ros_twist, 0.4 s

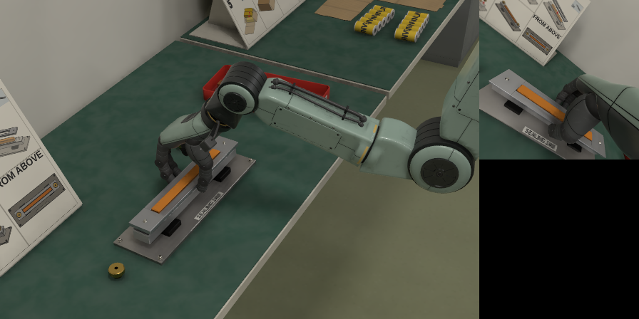R 581 273 905, 0 -1 -100, 96 28 -1, 42, tips 19 25 148, 31 86 150, 8 86 149, -13 52 68. Camera -263 871 1737, 60 -52 -61, -68 -74 -4

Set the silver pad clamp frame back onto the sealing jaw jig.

twist: {linear: {x: 0.000, y: 0.000, z: -0.006}, angular: {x: 0.00, y: 0.00, z: 0.00}}
gripper: {position: 0.028}
thumb: {thumb_x: 0.000, thumb_y: 0.000, thumb_z: 0.000}
index: {index_x: 0.000, index_y: 0.000, index_z: 0.000}
middle: {middle_x: 0.000, middle_y: 0.000, middle_z: 0.000}
ring: {ring_x: 0.000, ring_y: 0.000, ring_z: 0.000}
